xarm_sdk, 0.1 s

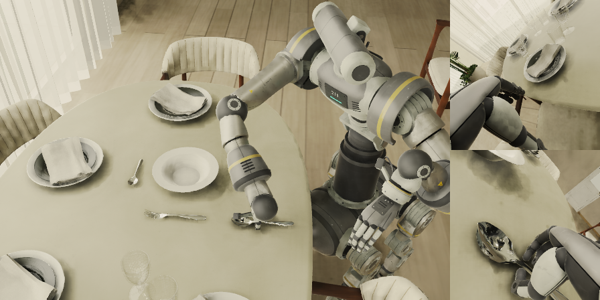R 535 9 753, 0 0 -100, -63 -78 0, 7, tips 14 24 91, 15 51 92, 5 36 62, -8 34 55, -18 33 50. L 500 358 1013, 0 0 -100, -100 0 0, 81, tips 13 10 103, 18 -89 104, 3 -90 105, -11 -90 102, -24 -88 86. Camera 1192 727 1885, -45 -61 -65, -80 60 -1
right.set_servo_cartesian([534.9, 9.0, 752.7, 179.9, 0.1, -38.9])
right.set_gripper_position(74)
right.move_thumb(14.3, 24.1, 91.1)
right.move_index(15.2, 50.9, 92.2)
right.move_middle(5.2, 36.5, 62.2)
right.move_ring(-8.0, 34.3, 55.1)
right.move_little(-17.7, 32.9, 50.0)
left.set_servo_cartesian([499.9, 357.7, 1012.8, -179.8, 0.0, -89.9])
left.set_gripper_position(850)
left.move_thumb(12.6, 10.3, 103.3)
left.move_index(17.7, -89.0, 104.3)
left.move_middle(3.4, -89.5, 105.3)
left.move_ring(-10.5, -90.1, 102.1)
left.move_little(-23.6, -87.9, 85.7)

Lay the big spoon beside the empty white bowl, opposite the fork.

right.set_gripper_position(18)
right.move_thumb(14.3, 27.1, 90.6)
right.move_index(15.2, 45.0, 91.7)
right.move_middle(5.2, 36.6, 61.8)
right.move_little(-17.5, 33.0, 50.2)
left.set_servo_cartesian([499.8, 357.8, 1012.8, -179.8, 0.0, -89.9])
